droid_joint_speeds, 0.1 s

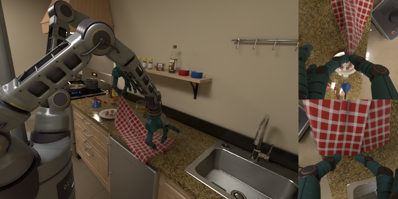R joints -42 54 -6 95 -19 31 10, 639 285 75, 18 16 -97, 72 65 25, 45, tips 0 -38 232, 37 165 206, 0 35 234, -37 164 207. L joints 53 -6 2 109 -14 58 0, 321 672 303, 3 3 -100, -70 -71 -5, 0, tips 0 17 232, 37 -124 232, 0 -8 235, -37 -124 232. Torso joints 143. Camera 541 -620 669, 2 95 -31, 100 0 7

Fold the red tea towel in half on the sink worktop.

[0.06, 0.52, 0.10, -1.05, 0.15, 0.99, -0.11, 0.78, 0.000, 0.000, 0.000, 0.000, 0.000, 0.000, 0.000, 0.000, 0.000, 0.000, 0.000, 0.000, 0.00, -0.01, 0.00, 0.01, 0.00, 0.00, 0.00, 1.00, 0.000, 0.000, 0.000, 0.000, 0.000, 0.000, 0.000, 0.000, 0.000, 0.000, 0.000, 0.000, 0.000]
